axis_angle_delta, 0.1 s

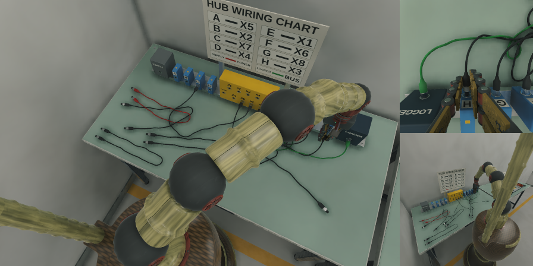R 682 -365 922, -1 0 -100, 0 100 0, 14. Base. Camera 76 -202 1923, 37 27 -89, 44 -89 -9

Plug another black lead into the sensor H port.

position: 0.4 0.0 0.0; gripper: 0.8
base: 0.0 0.0 0.0
